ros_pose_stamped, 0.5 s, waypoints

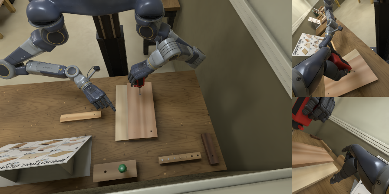R 361 -19 122, 49 42 -77, 58 50 64, 71, tips 16 -12 123, 15 105 124, 6 43 74, -10 40 66, -21 39 59. L 258 144 196, -2 -1 -100, 3 100 -1, 34, tips 24 -22 124, 20 -72 125, 4 -70 125, -13 -65 120, -27 -85 110. Base. Camera 683 111 819, -45 8 -89, 12 99 2
right_pose: {position: {x: 0.3615, y: -0.0188, z: 0.1216}, orientation: {x: 0.395, y: 0.853, z: 0.310, w: 0.143}}
right_gripper: {position: 0.0712}
right_thumb: {thumb_x: 0.0156, thumb_y: -0.0119, thumb_z: 0.1231}
right_index: {index_x: 0.0151, index_y: 0.1053, index_z: 0.1237}
right_middle: {middle_x: 0.0063, middle_y: 0.0435, middle_z: 0.0741}
right_ring: {ring_x: -0.0099, ring_y: 0.0401, ring_z: 0.0658}
right_little: {little_x: -0.0212, little_y: 0.0392, little_z: 0.0592}
left_pose: {position: {x: 0.2577, y: 0.1444, z: 0.1959}, orientation: {x: -0.018, y: -1.000, z: 0.003, w: 0.010}}
left_gripper: {position: 0.0337}
left_thumb: {thumb_x: 0.0236, thumb_y: -0.0223, thumb_z: 0.1237}
left_index: {index_x: 0.0204, index_y: -0.0724, index_z: 0.1254}
left_middle: {middle_x: 0.0037, middle_y: -0.0696, middle_z: 0.1246}
left_ring: {ring_x: -0.0126, ring_y: -0.0652, ring_z: 0.1200}
left_little: {little_x: -0.0274, little_y: -0.0848, little_z: 0.1098}
base: {forward: 0.0000, left: 0.0000, turn_left: 0.000}

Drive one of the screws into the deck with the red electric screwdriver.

right_pose: {position: {x: 0.3619, y: -0.0183, z: 0.1216}, orientation: {x: 0.395, y: 0.853, z: 0.310, w: 0.143}}
right_thumb: {thumb_x: 0.0155, thumb_y: -0.0120, thumb_z: 0.1234}
right_index: {index_x: 0.0152, index_y: 0.1052, index_z: 0.1238}
right_middle: {middle_x: 0.0063, middle_y: 0.0435, middle_z: 0.0740}
right_ring: {ring_x: -0.0099, ring_y: 0.0400, ring_z: 0.0656}
right_little: {little_x: -0.0213, little_y: 0.0391, little_z: 0.0586}
left_pose: {position: {x: 0.2573, y: 0.1458, z: 0.1864}, orientation: {x: -0.022, y: -1.000, z: -0.002, w: 0.011}}
left_gripper: {position: 0.0186}
left_thumb: {thumb_x: 0.0206, thumb_y: -0.0652, thumb_z: 0.1044}
left_index: {index_x: 0.0202, index_y: -0.0442, index_z: 0.1162}
left_middle: {middle_x: 0.0047, middle_y: -0.0567, middle_z: 0.1204}
left_ring: {ring_x: -0.0116, ring_y: -0.0619, ring_z: 0.1199}
left_little: {little_x: -0.0273, little_y: -0.0848, little_z: 0.1098}
base: {forward: -0.0001, left: 0.0001, turn_left: 0.000}
